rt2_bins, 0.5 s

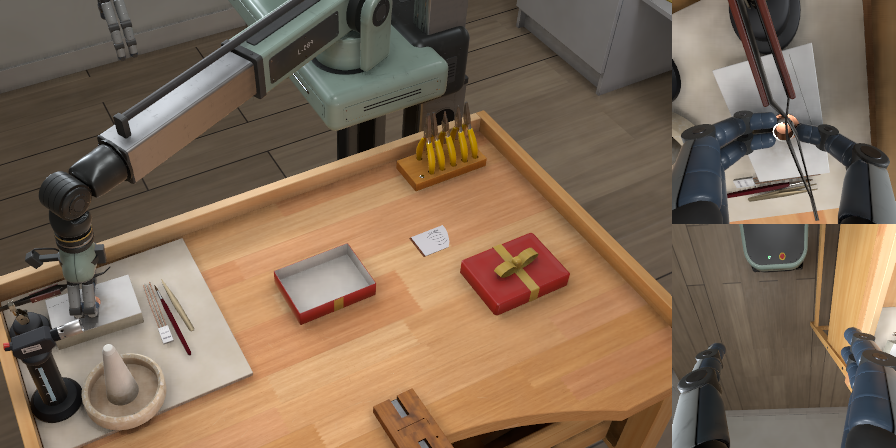R 482 48 282, 0 0 -100, 0 100 0, 126, tips 0 -75 146, 12 74 147, -12 74 147. L 700 462 39, 7 3 -100, -34 -94 -6, 18, tips 0 20 130, 12 -15 131, -12 -16 131. Camera 732 1488 1191, -31 -62 -72, -89 45 -1

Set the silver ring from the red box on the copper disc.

0 128 128 128 128 128 128 0 128 128 128 128 128 128 128 128 128 111 128 138 128 128 128 180 128 132 128 128 121 128 128 122 128
